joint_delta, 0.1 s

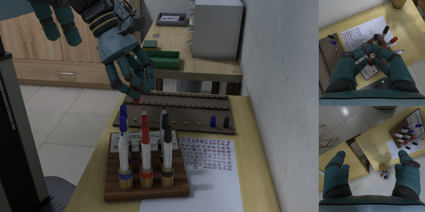R joints 92 37 -66 78 86 -115 -49, 536 -222 1137, 0 0 -100, 0 100 0, 112, tips 19 -66 131, 19 66 131, -19 66 131, -19 -66 131. L joints 35 19 -52 118 11 -103 147, 492 58 957, 59 2 -81, 3 -100 0, 0, tips 19 5 130, 19 -6 131, -19 -13 131, -19 11 131. Torso joints 723. Base. Camera 822 -383 1241, -47 72 -51, 84 55 0

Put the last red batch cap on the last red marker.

L499495495495495501504501t500494497i500510496m500510496r500490496 B500500500
